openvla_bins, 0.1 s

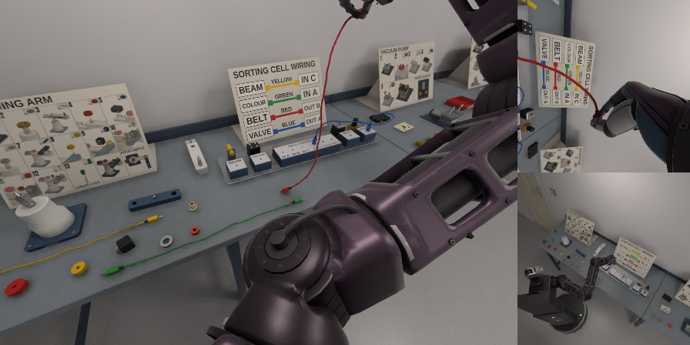R 204 -335 404, 53 4 84, -74 -47 49, 3, tips 18 27 104, 13 47 105, 6 38 53, -9 36 47, -18 35 43. Base. Head -68 44. Camera 497, 0 -72 -70

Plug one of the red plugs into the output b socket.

140 122 140 121 125 134 0 128 128 128 128 129 128 128 128 128 128 128 128 128 128 128 128 128 128 128 128
